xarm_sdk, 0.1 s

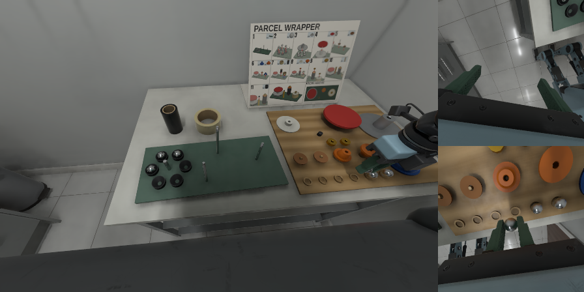R 357 -429 74, 0 0 -100, 0 -100 0, 24. L 304 407 261, 0 0 -100, -48 -88 0, 110. Base. Head -5 54. Camera 207 -6 436, 58 -5 -81, -8 -100 0
right.set_servo_cartesian([357.4, -428.9, 73.6, -179.9, -0.1, 0.1])
right.set_gripper_position(184)
left.set_servo_cartesian([303.6, 407.4, 260.7, -179.9, 0.0, -28.7])
left.set_gripper_position(850)
base.move(0.0, 0.0, 0.0)
head.move(-4.6, 54.4)

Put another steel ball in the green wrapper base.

right.set_servo_cartesian([359.0, -388.5, 97.8, -179.9, -0.1, 1.9])
right.set_gripper_position(146)
left.set_servo_cartesian([303.9, 407.8, 260.3, -179.9, 0.0, -28.7])
